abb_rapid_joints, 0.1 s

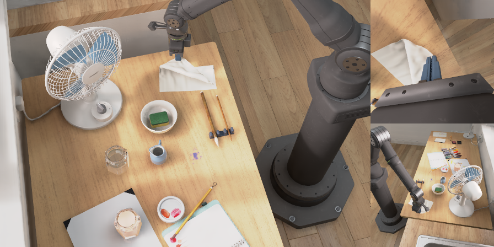R joints 30 52 85 0 44 -11, 510 -281 18, 0 0 -100, -32 -95 0, 2. Camera 730 805 1511, -11 -48 -87, -97 23 -1
MoveAbsJ [29.9,51.9,84.7,0.2,43.6,-11.4], vmax, fine, tool0;
g_MoveTo 1.6;

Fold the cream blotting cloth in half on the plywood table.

MoveAbsJ [27.8,48.9,84.4,0.2,46.8,-3.8], vmax, fine, tool0;
g_MoveTo 0.0;
